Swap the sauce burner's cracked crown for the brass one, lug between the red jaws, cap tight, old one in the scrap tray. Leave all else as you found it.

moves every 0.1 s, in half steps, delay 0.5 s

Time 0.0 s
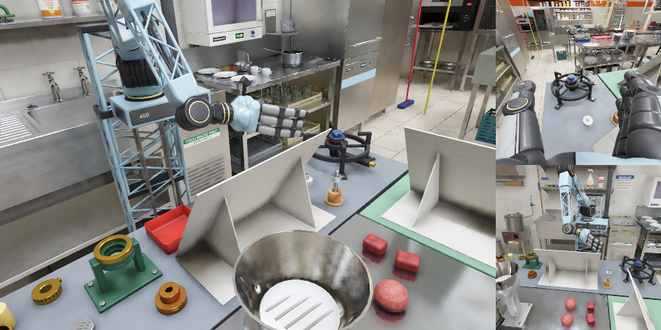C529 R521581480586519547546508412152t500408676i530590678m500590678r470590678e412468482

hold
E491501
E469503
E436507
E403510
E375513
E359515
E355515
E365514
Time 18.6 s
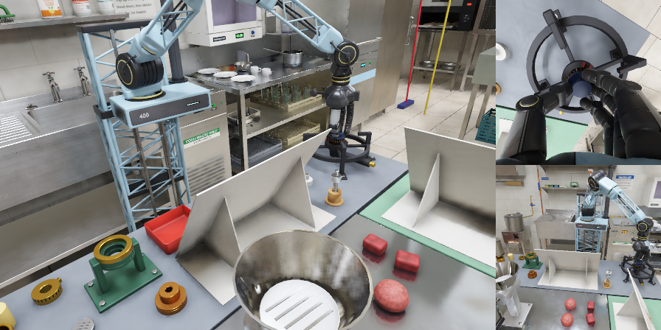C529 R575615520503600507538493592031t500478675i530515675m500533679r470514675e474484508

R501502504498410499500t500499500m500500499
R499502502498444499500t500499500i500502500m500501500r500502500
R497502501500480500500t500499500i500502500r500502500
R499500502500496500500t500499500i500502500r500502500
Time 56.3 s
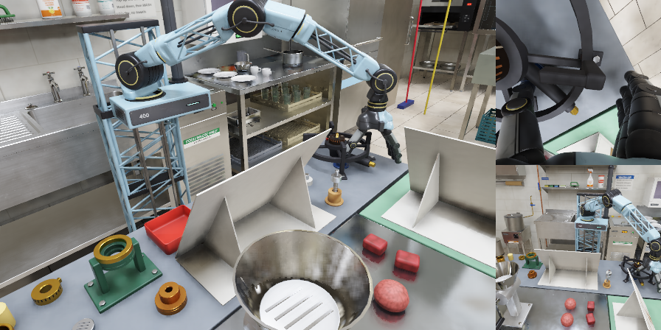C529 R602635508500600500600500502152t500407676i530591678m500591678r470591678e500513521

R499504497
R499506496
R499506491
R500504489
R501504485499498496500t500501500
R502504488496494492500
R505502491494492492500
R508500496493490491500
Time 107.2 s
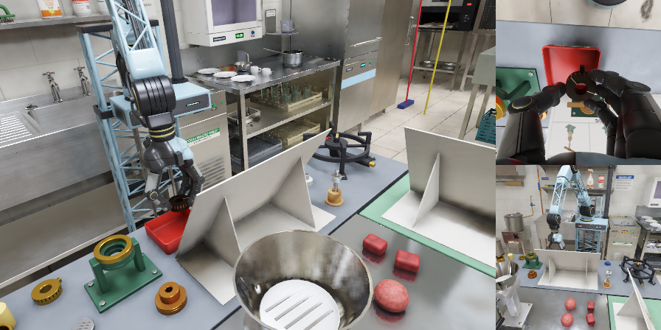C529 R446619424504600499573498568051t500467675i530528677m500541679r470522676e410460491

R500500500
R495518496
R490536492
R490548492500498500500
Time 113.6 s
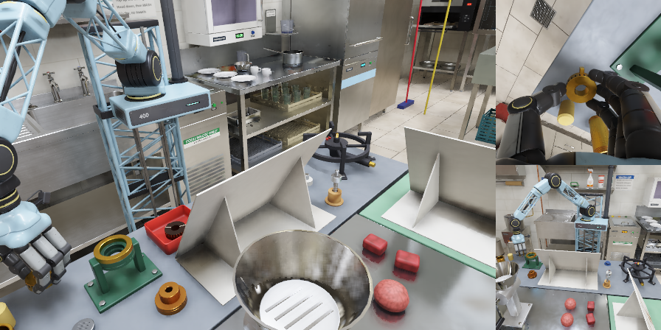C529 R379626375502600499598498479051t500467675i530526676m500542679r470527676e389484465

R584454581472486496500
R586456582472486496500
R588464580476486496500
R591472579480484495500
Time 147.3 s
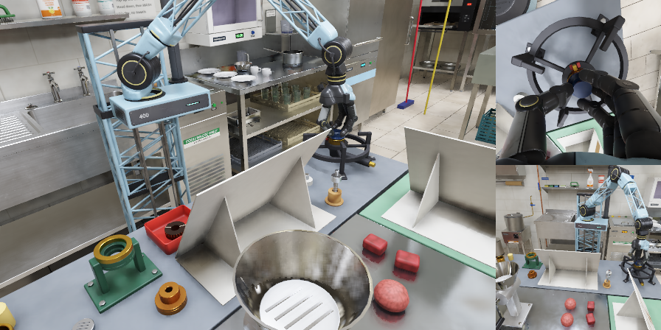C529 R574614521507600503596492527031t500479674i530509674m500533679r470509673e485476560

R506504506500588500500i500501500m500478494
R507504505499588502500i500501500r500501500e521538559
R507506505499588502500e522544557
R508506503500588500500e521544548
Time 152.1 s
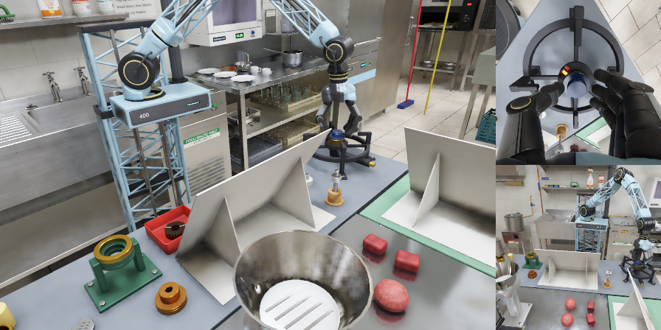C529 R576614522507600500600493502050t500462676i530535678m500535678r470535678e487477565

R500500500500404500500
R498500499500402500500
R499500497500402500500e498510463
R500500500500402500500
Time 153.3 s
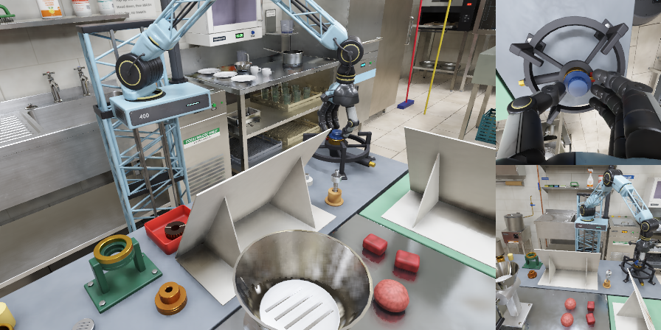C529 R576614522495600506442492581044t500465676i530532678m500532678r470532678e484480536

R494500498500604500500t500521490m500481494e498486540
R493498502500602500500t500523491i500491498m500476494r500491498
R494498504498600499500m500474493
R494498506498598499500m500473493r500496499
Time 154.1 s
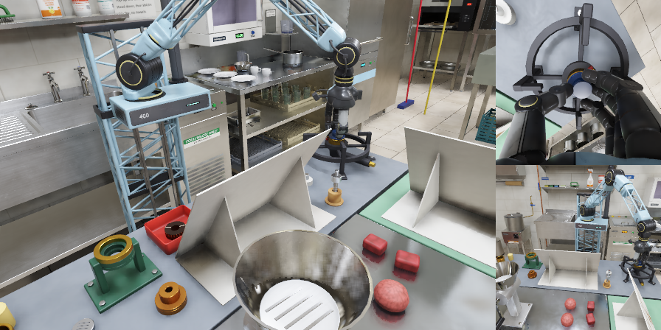C529 R575615520500600508514492599031t500479673i530513673m500534678r470515674e485479543

R501502509499594502500t500516494i500503501m500477495r500503501
R503502510499592502500t500514495i500504501m500479495r500504501
R503502510500590500500t500513495i500504501m500480495r500504501e513514564
R504504508500588500500t500512495i500503501m500479494e515520565
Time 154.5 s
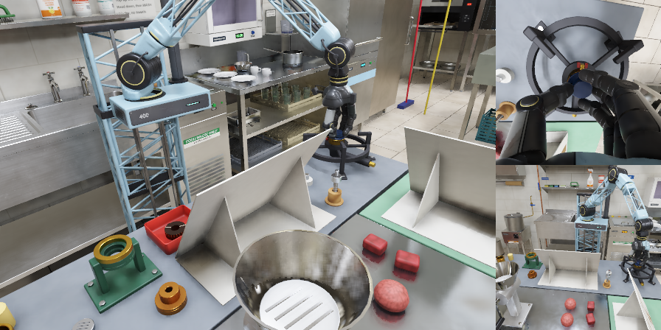C529 R574615520506600506576492564030t500480674i530509673m500533679r470510673e485476553

R504504508500588500500m500479495r500502501
R506504506500588500500
R506504506500588500500t500514495
R506504506499588502500r500499500e521538559
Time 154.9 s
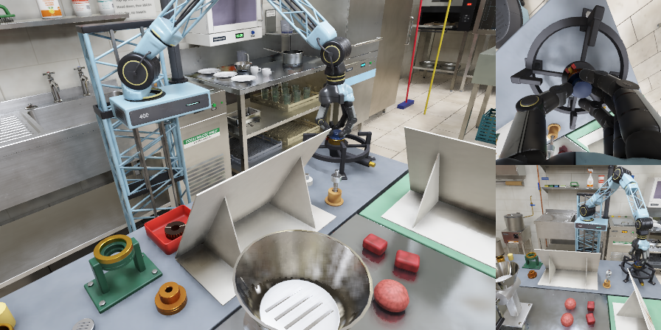C529 R574615522508600501600492500031t500479675i530511674m500533680r470512674e486477565

R507504505500588500500e522542557
R507504505500588500500m500479494e520542550
R506506502500588500500e521544542
R506506500502588501500t500513495r500501500
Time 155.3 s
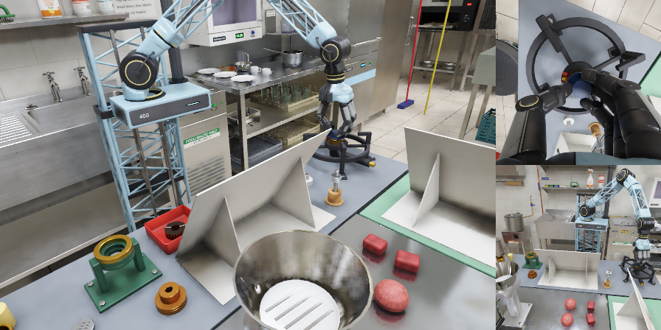C529 R574615523507600496579492439031t500478675i530514675m500532679r470515675e489481577

R506506500502590501500m500481495
R505506498500590500500e522548527
R505506498500588500500m500479495
R503506497500588500500i500499500m500477494r500499500
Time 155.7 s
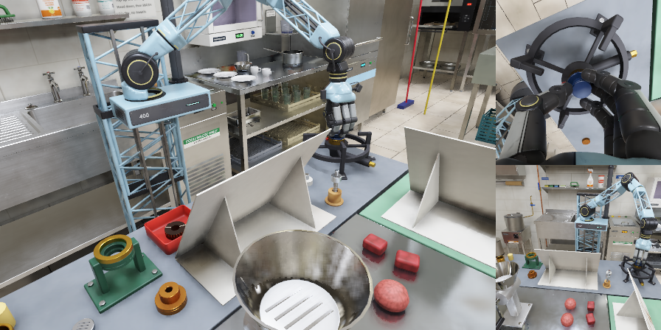C529 R575614524503600492525492404031t500478675i530514675m500533680r470514675e492488589

R504506495503588499500e519542511
R502506494503590499500
R499506496500590500500t500514495m500479495
R498506495500592500500t500507498m500489498
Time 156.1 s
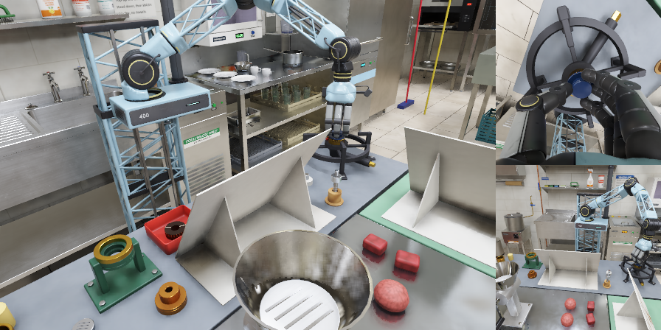C529 R576615524497600492461492408031t500479675i530514675m500533679r470515675e496497596

R496506494500592500500t500501500m500500501e513532505
R495506496501584498500t500500499i500501500m500501500r500501500
R494508498501550498500t500500499i500502500m500501500r500502500
R496508501502518501500t500500499m500502500
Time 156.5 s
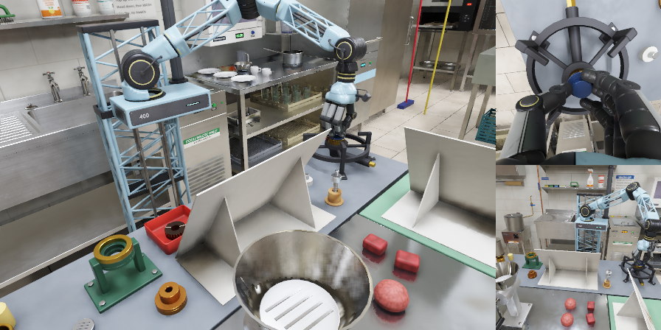C529 R577614523493600496413492452031t500479674i530513675m500533679r470514675e500506598

Ri500502500m500503500r500502500
R497506501500500500500t500496500i500506500m500508500r500506500
Rt500490501i500515502m500510500r500514502
R495502502500482500500t500485501i500517502m500509499r500516502
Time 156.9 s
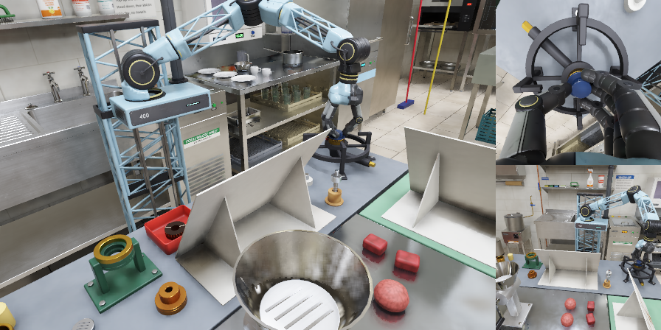C529 R577614522492600500401492515033t500476675i530513675m500533680r470514675e503512599

R493500502500448500500t500484502i500514502m500503499r500513502e494486504
R491494501500422500500t500487501m500498499
R493492502500414500500t500496501i500504501m500496500r500504501
R497496501500414500500t500502500m500496500e486472497
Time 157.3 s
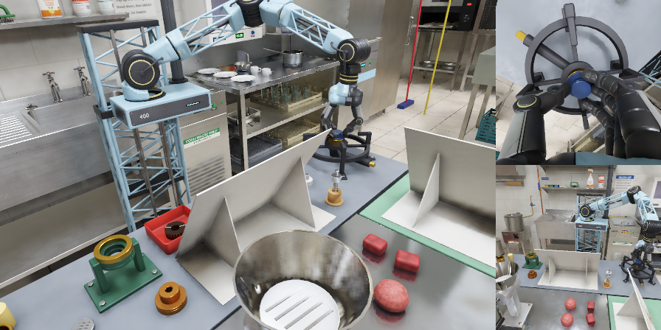C529 R577615522492600501403492523037t500475674i530516675m500535679r470517675e503512598

R500498500500412500500t500504500m500496500
R499500502500412500500t500504500m500497500
R498496499500414500500m500497500e485466488
R498498499498414499500
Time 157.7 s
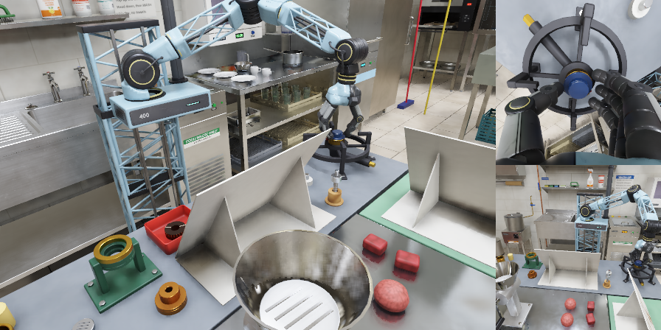C529 R576615522493600499401492490059t500460676i530533677m500542678r470533678e502509599

R500500500498412499500
R500498500500412500500
R499498497500414500500e485464471
R500498500500414500500
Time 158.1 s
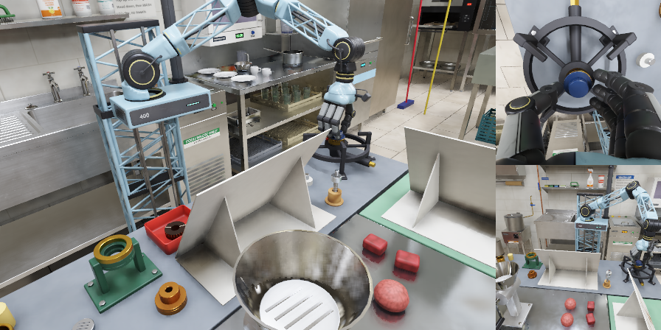C529 R576614522495600495428493431053t500461676i530534678m500537678r470535678e499502597

R500498500500414500500
R499498497500412500500e483464460
R499498497501412498500
R499498502500414500500
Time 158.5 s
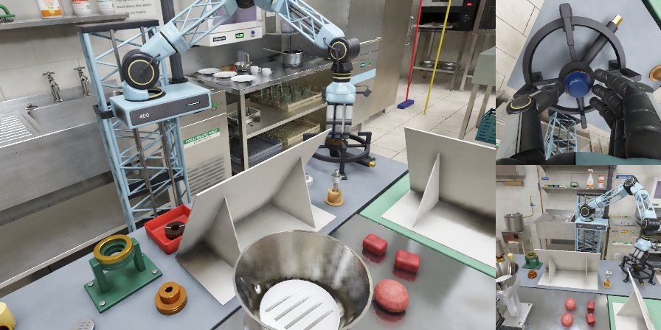C529 R576614522499600492485492401050t500463676i530534678m500535678r470535678e495494592

R498498499500414500500e485474452
R500498500500412500500
R500498500500410500500
R501498498500410500500
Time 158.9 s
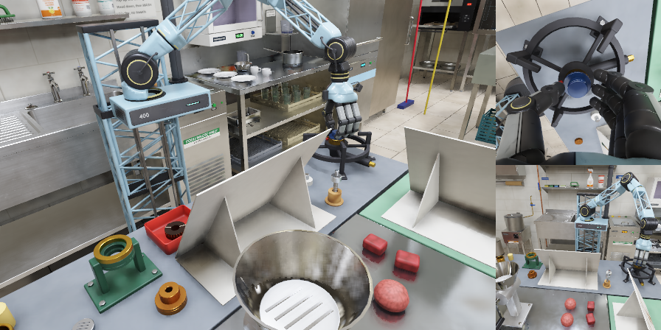C529 R576614522504600493548492413049t500463676i530534678m500535678r470535678e492486584

R498498499502410501500e490488443
R500498500502408501500
R500500500500408500500
R499500497500406500500
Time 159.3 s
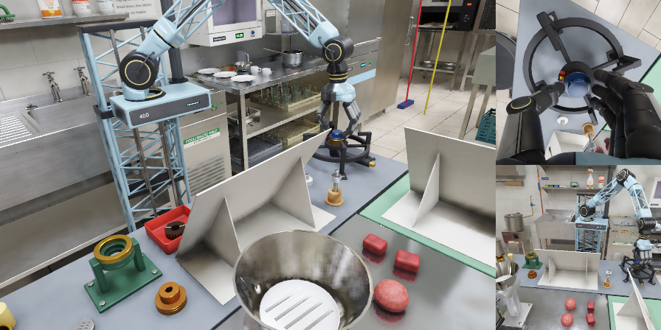C529 R576614522507600497592492460049t500463676i530534678m500535678r470535678e489480574

R498498499500406500500e494500451
R501498498500406500500
R502498501500404500500
R501500498502402501500e498508457
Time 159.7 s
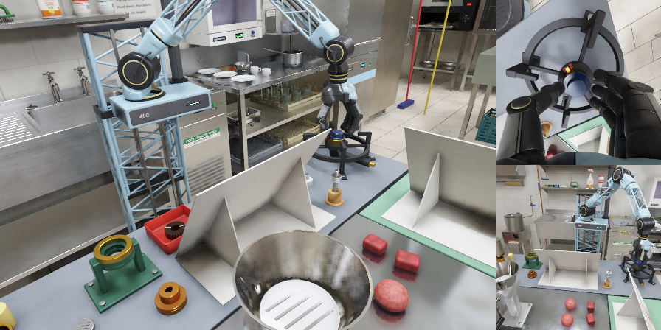C529 R576614522507600502596493528049t500463676i530534678m500535678r470535678e486477562

R498500499502402501500
R499500502500402500500
R501500498500402500500t500502500i500498500m500498500r500498500
R501502496500402500500t500506500i500494500m500495500r500494500
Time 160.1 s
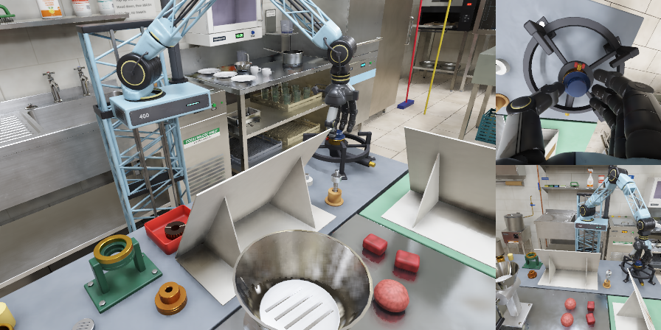C529 R576614522504600506555493583049t500463676i530534678m500535678r470535678e485477551

R504506495500406500500t500509500i500491500m500491500r500491500e503514473
R506504494500438500500t500511500i500490500m500489500r500489500
R509504493t500512500i500489500m500493500r500489500
R508504490t500502499i500500499m500498499r500499499
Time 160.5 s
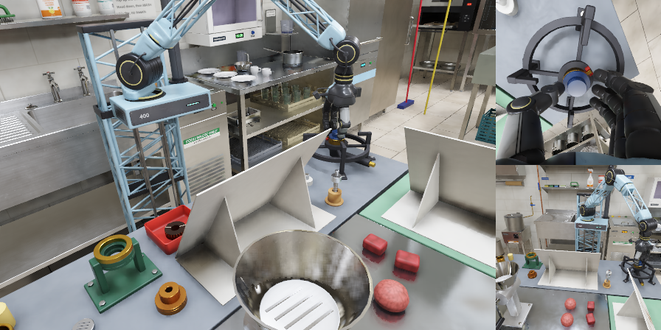C529 R576614522498600507484492598049t500463676i530535678m500535678r470535678e485478542

Rt500507496i500498498m500492497r500498498
Rt500517492i500494497m500484496r500494497
Rt500525489i500488496m500478494r500488496
R499500496498506499500t500521491
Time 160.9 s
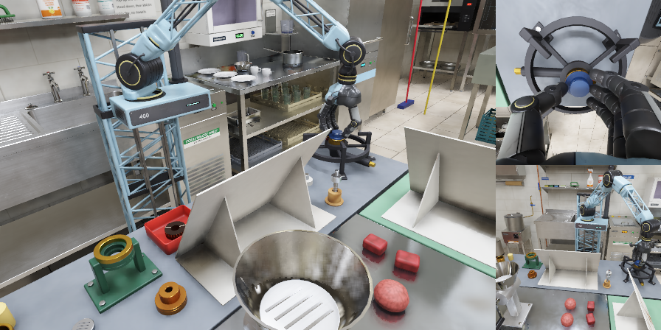C529 R576615522494600505429492570037t500470676i530526678m500530679r470526678e485481536

R498502495498532499500t500522490i500492497m500474493r500492497
R493502495500562500500t500521491i500495499m500471493r500495499
R491502495501578498500
R491502497498582499500t500521490m500470492r500498500
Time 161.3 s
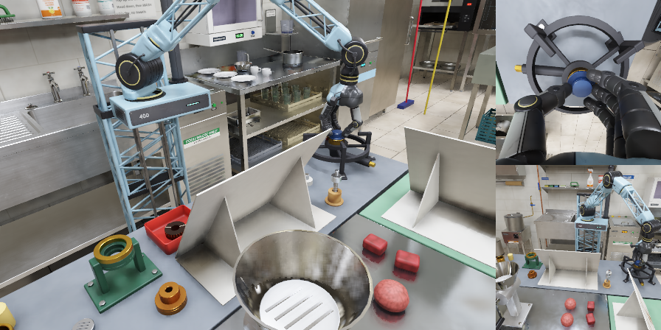C529 R577615521494600506428492569032t500478674i530521676m500534679r470521676e486482535

R489502500498582499500t500521490m500468491e498486535
R489502500500582500500e499486538
R490502503500584500500
R490504505500584500500
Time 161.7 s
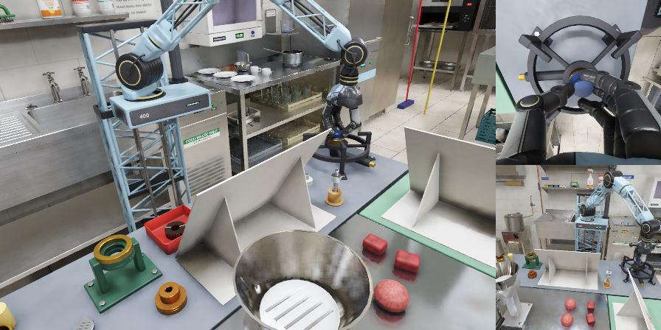C529 R577615520495600507445492583031t500481673i530510673m500536679r470509673e486482536

R491504507498582499500
R493504508499582502500
R493504508499582502500e503496552
R494504511500582500500e503496556
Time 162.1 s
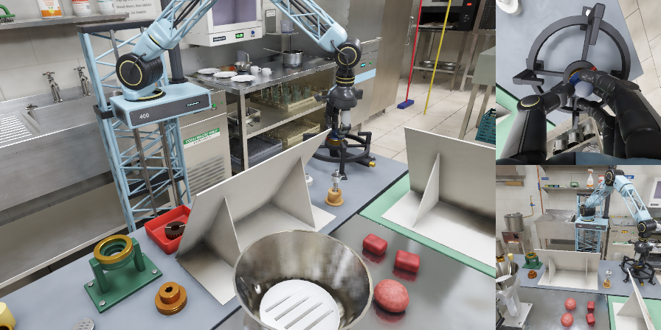C529 R576615519500600508502492600031t500482673i530509673m500536679r470508673e485479542

R496504511500582500500
R498504512500582500500
R500504513499582502500
R502504513499582502500
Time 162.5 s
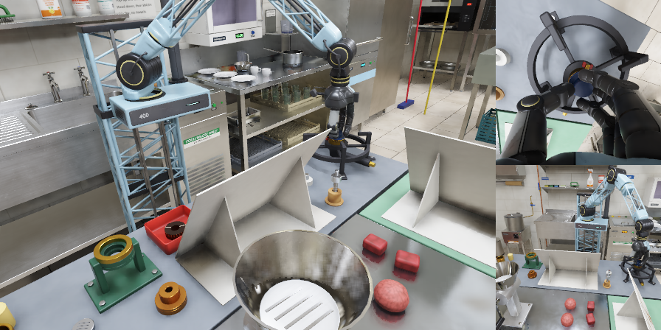C529 R574615519504600507558492581031t500482673i530509673m500536679r470508673e485477549

R502504513500582500500e513514564
R504504512500584500500
R506506513500584500500
R507506511500582500500
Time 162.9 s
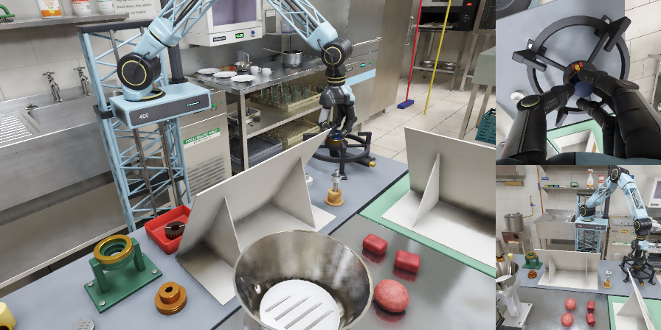C529 R573615520508600503594492533031t500482673i530509673m500536679r470508673e485476559

R509506512500582500500
R509506510500582500500e520536558
R510506508500582500500e522540557
R511506506500582500500e522542550
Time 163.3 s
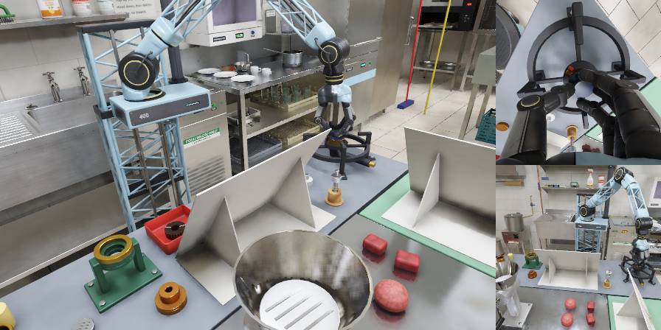C529 R573615522508600499596492474031t500482673i530508673m500536679r470508673e487478571

R511506504500582500500
R512506502500582500500
R512506502500584500500t500521491i500501501m500467490r500499500
R511506500500584500500e523546530
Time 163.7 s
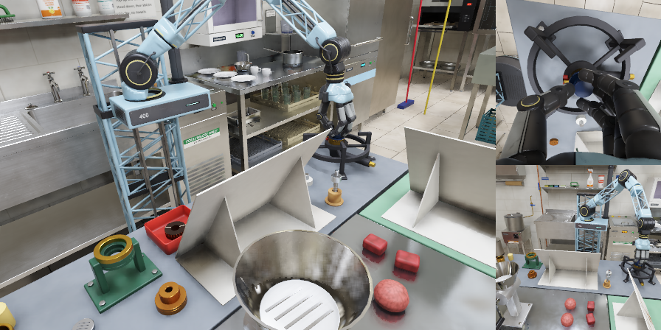C529 R573615524506600495564492424031t500482673i530508673m500536679r470508673e490483582

R507508498502584501500t500520492i500498500m500467491e523548525
R506506496500582500500e521544518
R506506494500564500500
R501506496501544498500t500521491i500498500m500466490r500498500
